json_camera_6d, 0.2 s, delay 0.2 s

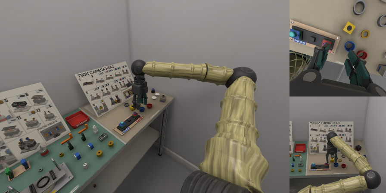R -29 49 703, 0 86 51, 58 -41 70, 56. Base. Head -41 31. Camera 492, 0 -86 -51
{"arm": {"position": [-0.029, 0.049, 0.703], "rotation": [-0.812, -0.296, 0.504, 0.584, -0.414, 0.698], "gripper": 0.056}, "base": [0.000, 0.000, 0.000], "head": [-0.723, 0.536]}

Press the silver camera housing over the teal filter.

{"arm": {"position": [0.046, 0.001, 0.761], "rotation": [-0.857, -0.253, 0.449, 0.515, -0.437, 0.737], "gripper": 0.056}, "base": [0.000, 0.000, 0.000], "head": [-0.722, 0.537]}
